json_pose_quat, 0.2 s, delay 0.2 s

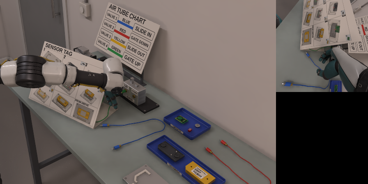R 476 -575 1006, 4 -27 -96, 57 79 -20, 27, tips 15 26 124, 23 68 126, 6 68 125, -10 40 66, -21 39 60. Base. Camera -492 -1313 1858, 71 45 -54, 56 -83 4
{"arm": {"position": [0.476, -0.575, 1.006], "rotation": [0.059, 0.296, 0.945, -0.124], "gripper": 0.027, "thumb": [0.015, 0.026, 0.124], "index": [0.023, 0.068, 0.126], "middle": [0.006, 0.068, 0.125], "ring": [-0.010, 0.040, 0.066], "little": [-0.021, 0.039, 0.060]}, "base": [0.000, 0.000, 0.000]}

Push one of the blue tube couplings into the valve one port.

{"arm": {"position": [0.481, -0.560, 0.974], "rotation": [0.032, 0.427, 0.901, -0.072], "gripper": 0.028, "thumb": [0.015, 0.025, 0.124], "index": [0.024, 0.069, 0.125]}}
